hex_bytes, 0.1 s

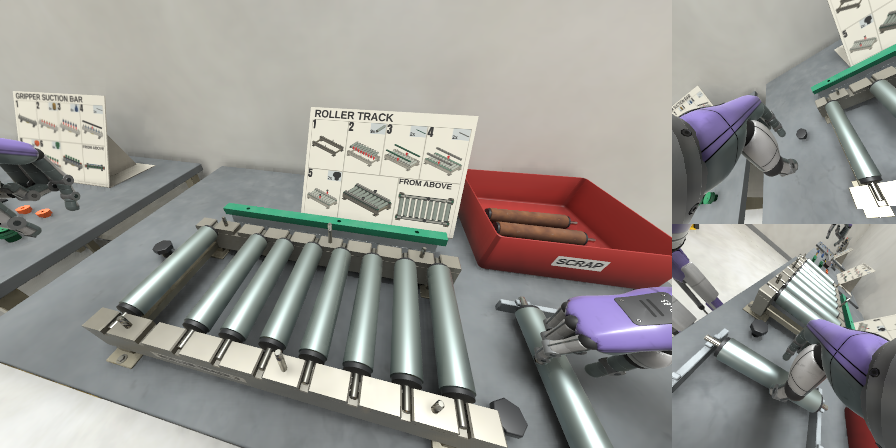R 317 338 118, 0 100 0, -97 0 23, 29, tips 15 16 124, 14 77 125, 7 44 74, -10 41 65. L -404 189 256, 0 100 0, 0 0 -100, 26, tips 15 -18 124, 15 -76 125, 7 -43 74, -10 -40 66. Base. Head 0 39. Camera 1200, 0 63 78, 100 0 0

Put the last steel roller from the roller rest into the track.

800800814800800800B14800800800800800800800800800800800800800800800800800800B9A800800800800800800800800800800800800800800800800800
